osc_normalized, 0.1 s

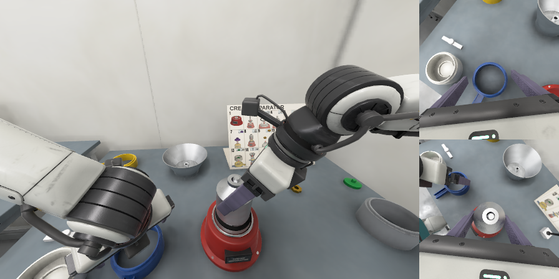R 388 -74 943, 29 35 -89, 77 -64 0, 82. L 357 163 850, 35 30 -89, 64 -77 0, 128. Base. Camera 161 -5 1207, 89 -5 -46, -5 -100 0

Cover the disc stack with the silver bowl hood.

[-0.005, 0.006, -0.025, 0.000, 0.000, 0.000, -0.18, 0.000, 0.000, 0.000, 0.000, 0.000, 0.000, -1.00, 0.000, 0.000, 0.000]
